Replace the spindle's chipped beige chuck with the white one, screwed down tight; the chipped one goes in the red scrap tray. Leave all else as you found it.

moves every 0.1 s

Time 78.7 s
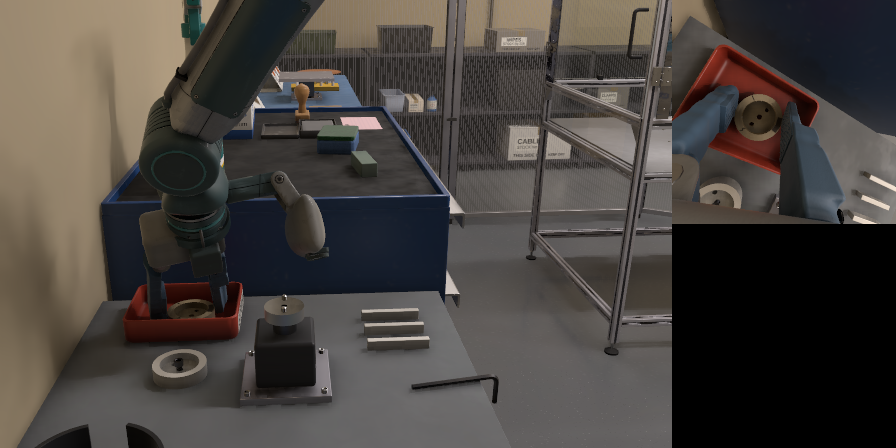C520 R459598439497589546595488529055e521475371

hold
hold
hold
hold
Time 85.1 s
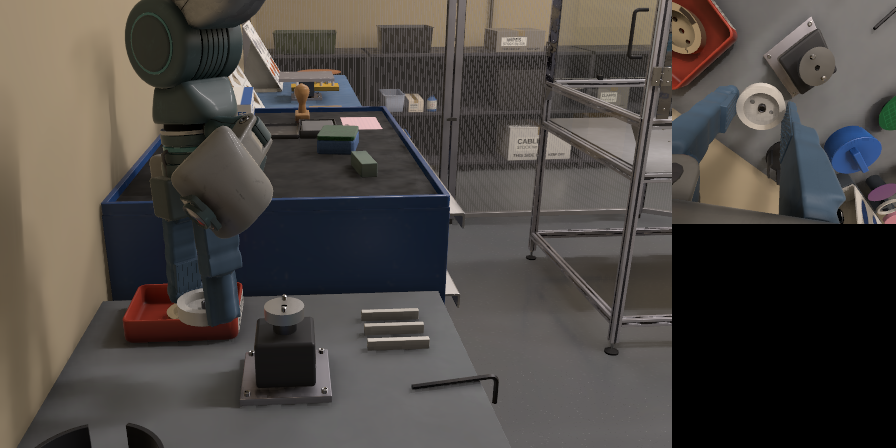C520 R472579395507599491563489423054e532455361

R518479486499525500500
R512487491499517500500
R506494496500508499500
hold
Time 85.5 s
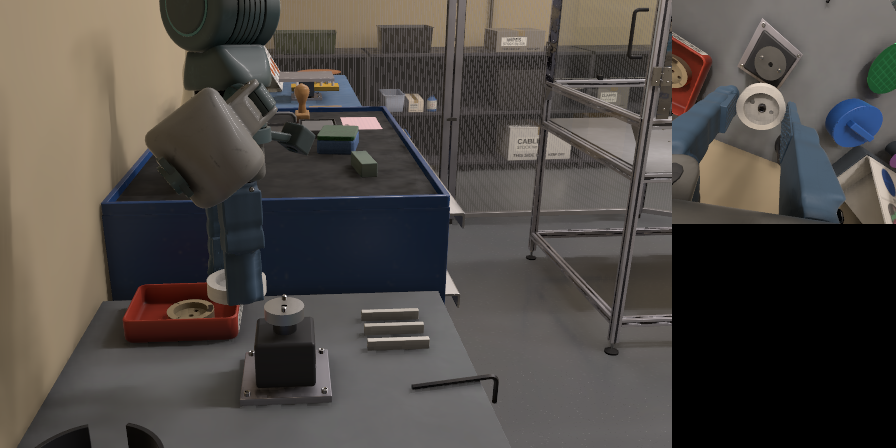C520 R477573392505599489539488409054e538449359

R501499498500500500500
hold
hold
hold
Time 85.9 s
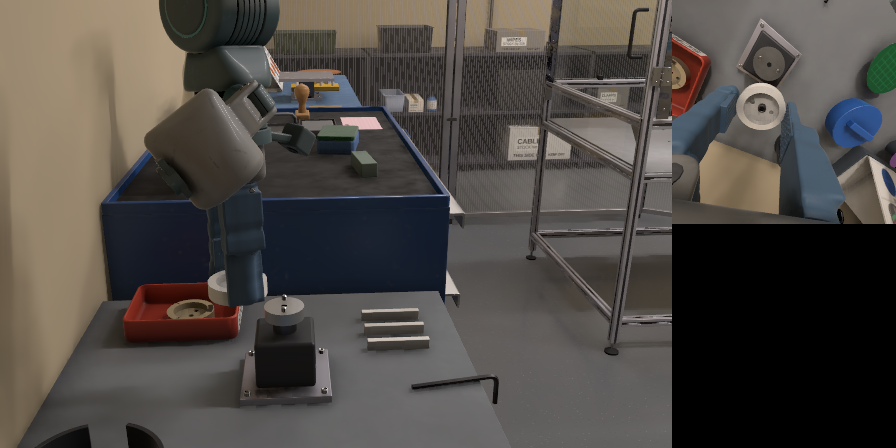C520 R477573391505599489539488409054e538449358

hold
hold
hold
hold
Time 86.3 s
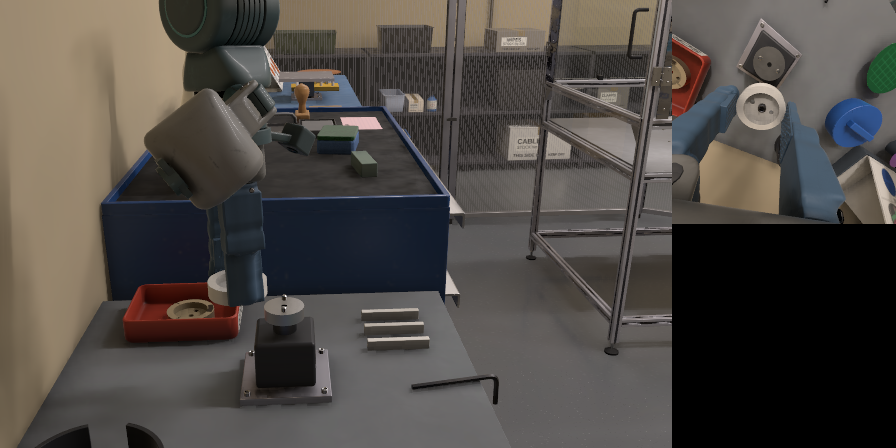C520 R477573391505599489539488409054e538449358

hold
R511499504
R521501509
R525502511
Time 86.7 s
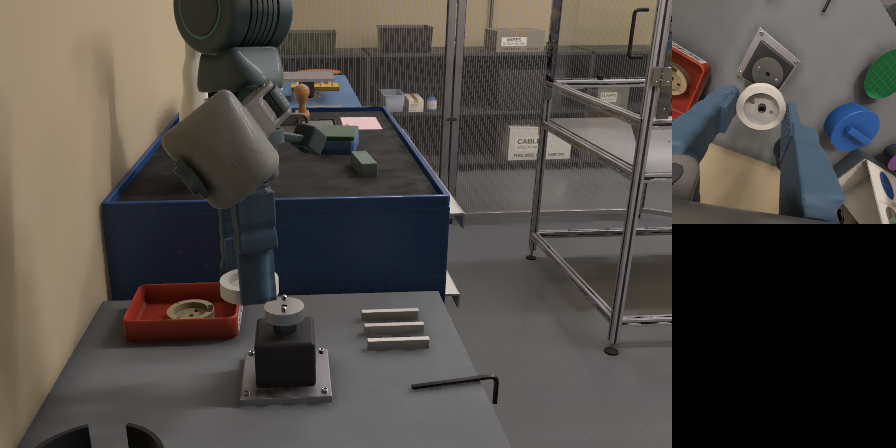C520 R481574394505599489540488409054e540448360

R523504510
R514506505
R506506501
R501504499501499499500
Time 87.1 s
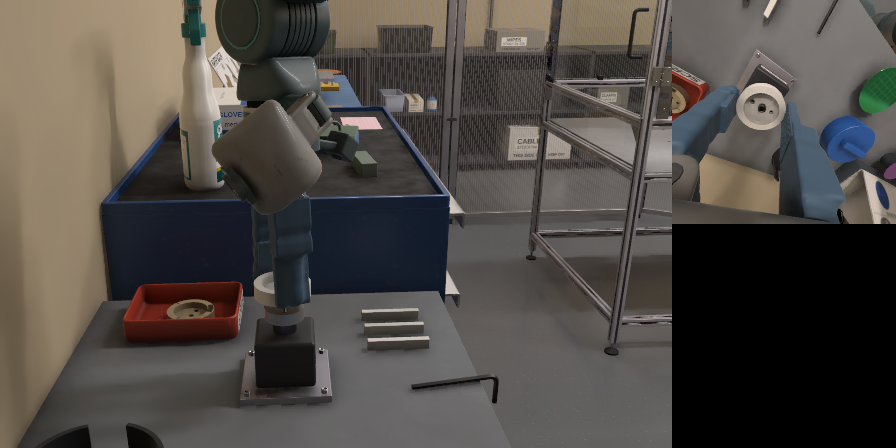C520 R487576397505599488539488409054e542448362

hold
R501498499
hold
hold
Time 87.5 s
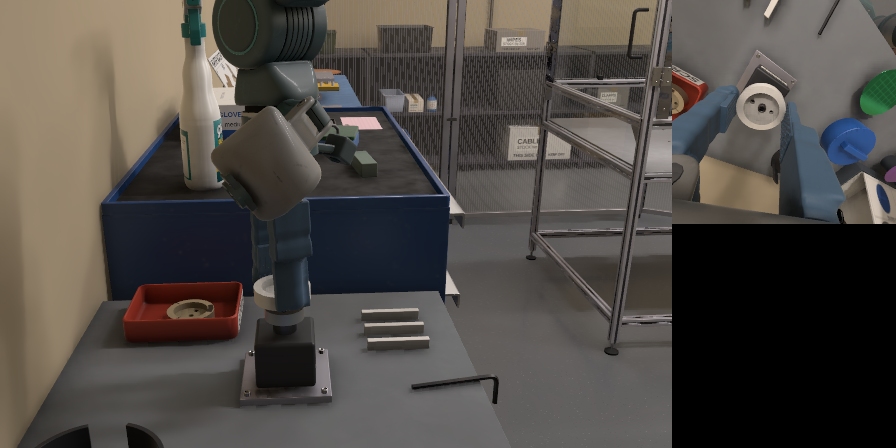C520 R487577397505599489540488409054e541448362

hold
hold
hold
R501500499
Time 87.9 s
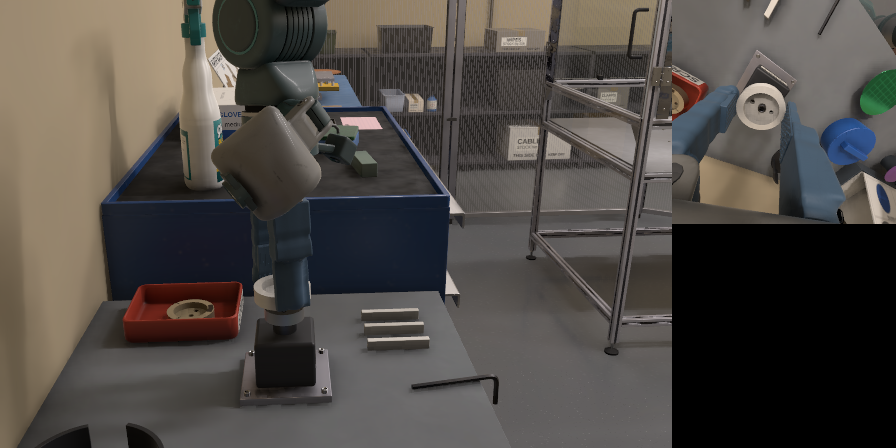C520 R487577397505599489540488409054e541448362

R501501499
R501502499
R501502499500500501500
R501503498
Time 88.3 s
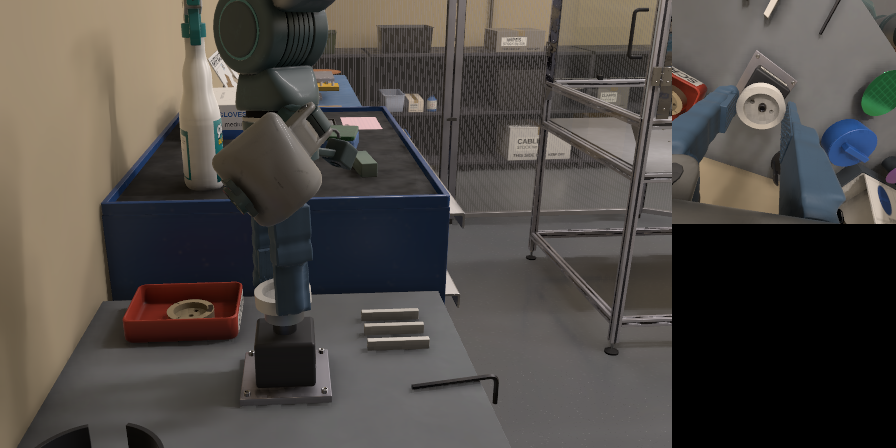C520 R487578397505599489540488409055e541448362

R500503499
hold
hold
hold
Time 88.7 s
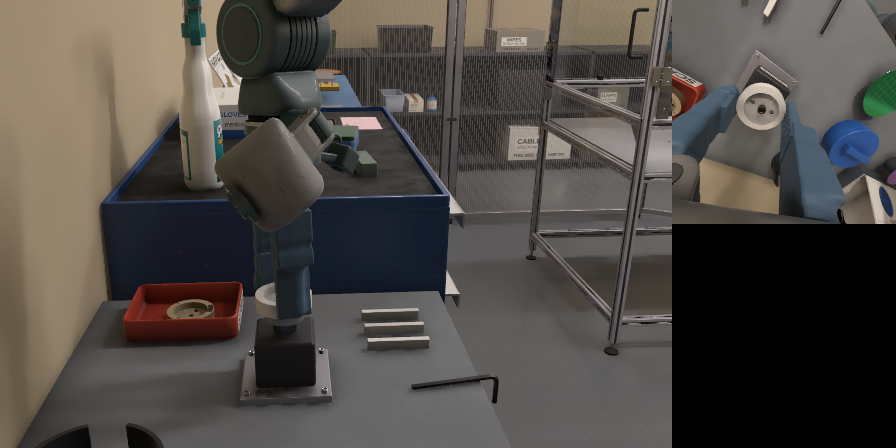C520 R487579397505599489540488409054e540449362

R500501499500500500514
R500501499500500500510
hold
hold
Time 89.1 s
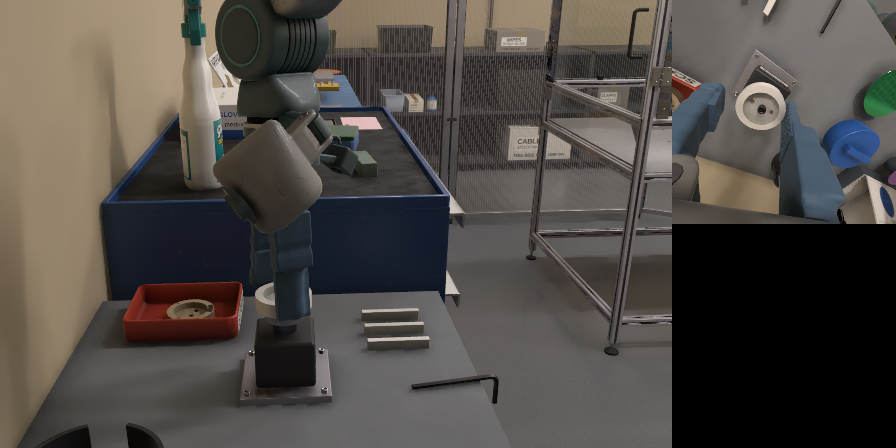C520 R487579397505599489540488409065e540449362

R501499499
hold
hold
hold
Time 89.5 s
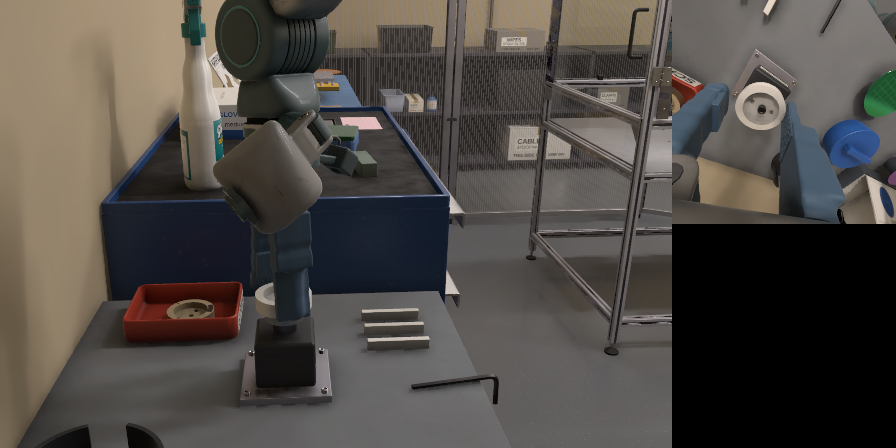C520 R487579397505599489540488409064e540449362

hold
hold
hold
hold
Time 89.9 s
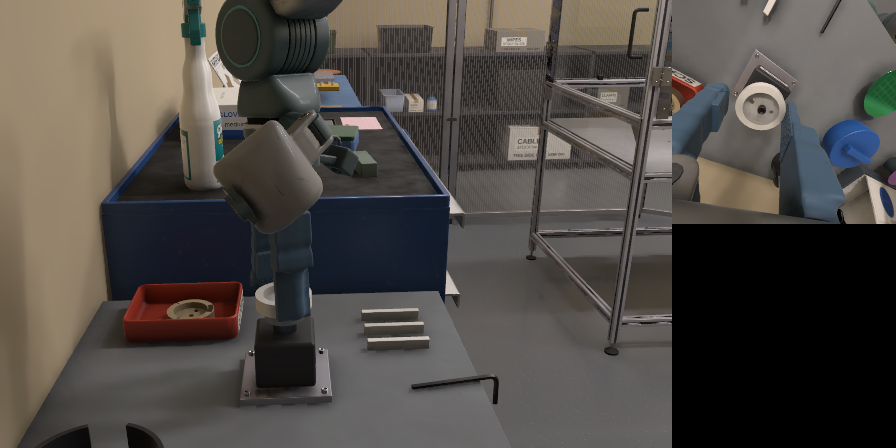C520 R487579397505599489540488409064e540449362

R501493498
R502487498
R504480498501505499500
R507478499502512498500
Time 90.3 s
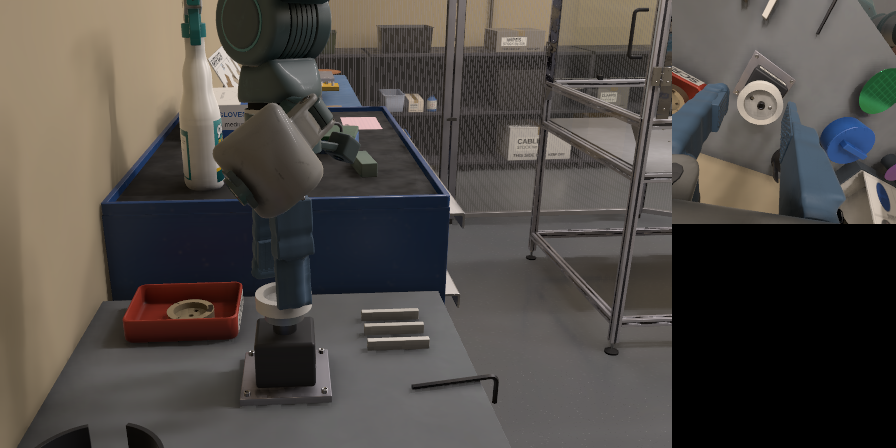C520 R488575396505599489537488408064e542446361

R512484501504523497500
R518493503505533496500
R522500504506539496500
R522502504507541496500
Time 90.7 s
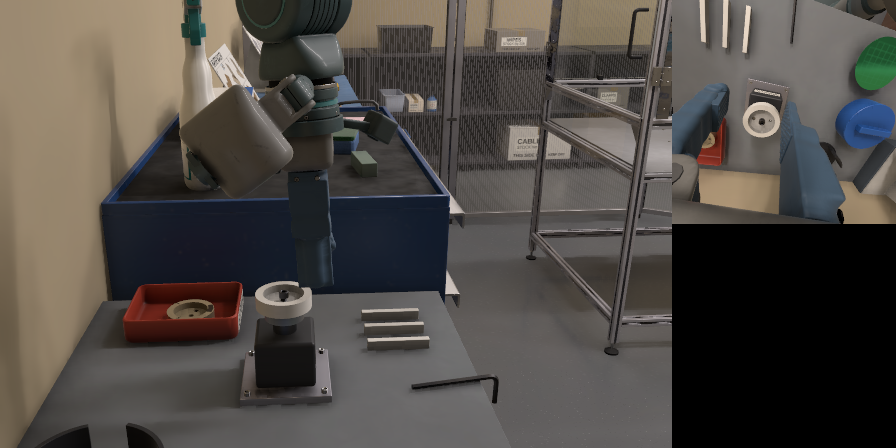C520 R494571398506600494494494400064e547443359

R523504503507541496500
R522504503507541497500
R523505504507542498500
R523506504508542498500
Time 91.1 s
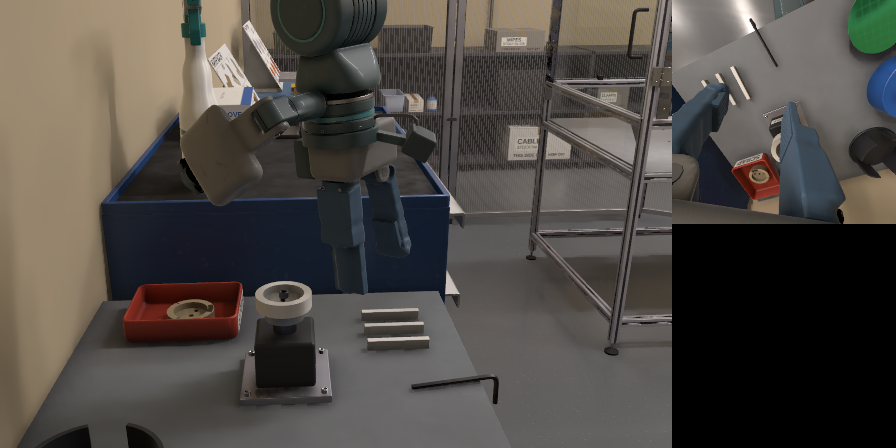C520 R504574400509600499437505422064e550441358

R523508503508541498500
R522508503508541499500
R522509503508542499500
R523510503508542499500
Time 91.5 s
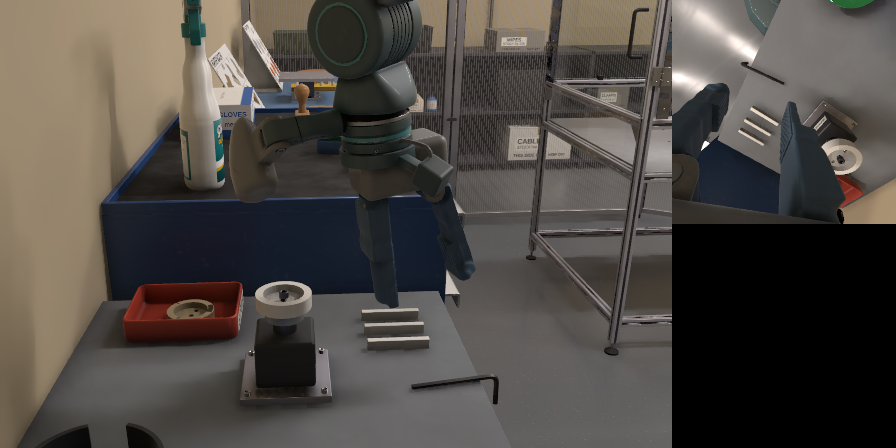C520 R513578402512599503404513474064e552440359

R522512503508541500500
R522513504508541500500
R523514503507542500500
R523515503507542500500
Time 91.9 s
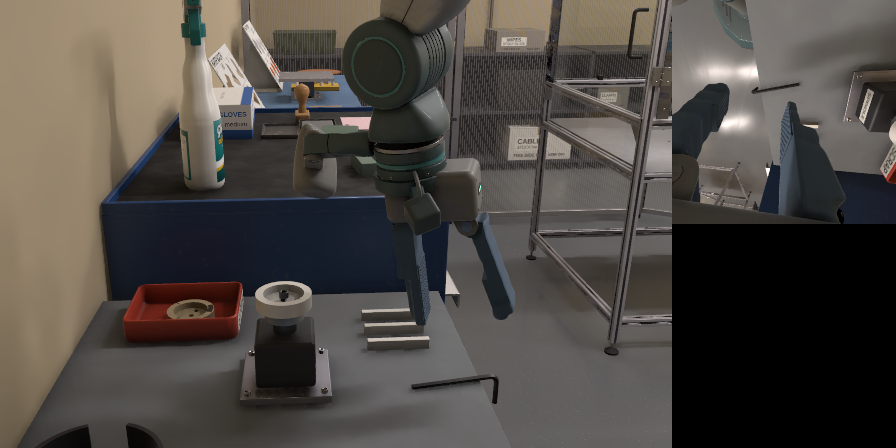C520 R522584404515599505408513536064e552442362

R523516503508541500500
R522517503508541500500
R522517502508541500500
R521516502507539500500
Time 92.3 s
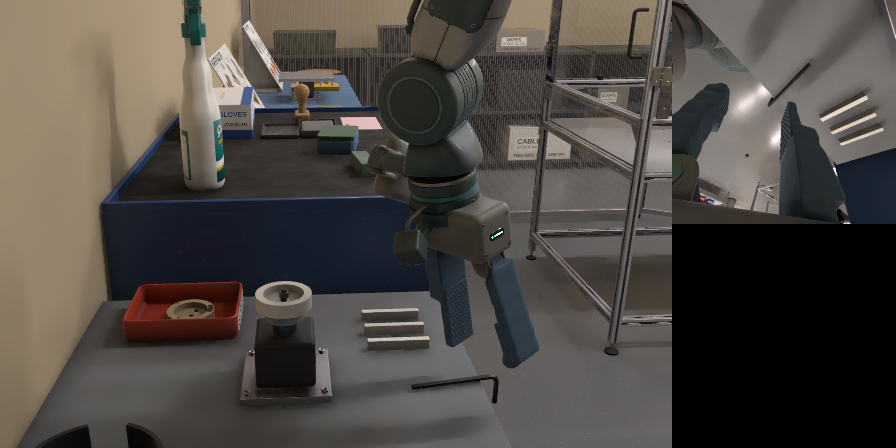C520 R532592405519598505446506584064e552445368

R517513502506531500500
R512509501504521500500
R506503500502511500500
hold
